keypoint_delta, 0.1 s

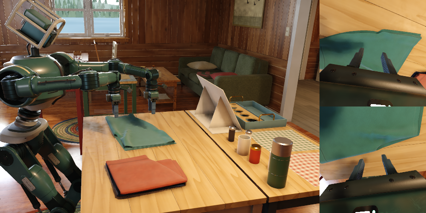R -238 548 1524, 1 100 0, 32 0 -95, 50. L -37 550 1593, 1 100 0, 32 0 -95, 50. Base. Camera 1462, 0 31 95, 100 -1 0

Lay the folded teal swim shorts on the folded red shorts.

R500502500 L500502500 B500500500
